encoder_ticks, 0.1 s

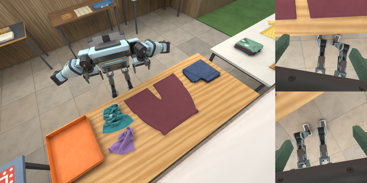R joints 139 40 -66 114 118 -115 83, 394 -181 1089, 0 0 -100, 0 -100 0, 110. L joints 146 43 -75 104 117 -115 69, 436 215 1110, 0 0 -100, 0 -100 0, 110. Torso joints 330. Base. Camera 1158 36 1874, -56 9 -82, 27 96 -8
3633,2507,1298,3343,3396,738,2991,110,3710,2542,1199,3230,3376,738,2833,110,330,0,0,2048

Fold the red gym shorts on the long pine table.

3633,2506,1298,3342,3395,738,2991,110,3710,2543,1199,3229,3376,738,2832,110,330,-1,13,2045
